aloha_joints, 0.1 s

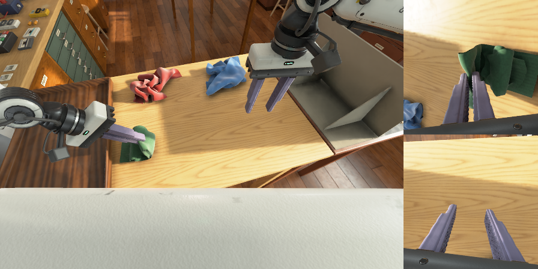R joints 95 42 -86 110 -84 96 -116, 420 -160 178, 0 0 -100, -8 100 0, 49. L joints 77 81 -96 129 -90 46 -116, 372 202 77, 20 -51 -84, -30 78 -55, 7. Torso joints 359. Base. Head 0 60. Camera 137 0 511, 50 0 -87, 0 -100 0
[1.343, 1.407, -1.674, 2.247, -1.563, 0.798, -2.028, 0.06, 1.655, 0.725, -1.500, 1.919, -1.465, 1.667, -2.020, 0.39, 0.359, 0.000, 0.000, 0.000, 0.001, 1.046]

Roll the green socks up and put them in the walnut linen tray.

[1.281, 1.505, -1.697, 2.245, -1.465, 0.650, -2.183, 0.06, 1.655, 0.724, -1.501, 1.919, -1.466, 1.668, -2.019, 0.39, 0.359, 0.000, 0.000, 0.000, 0.001, 1.046]
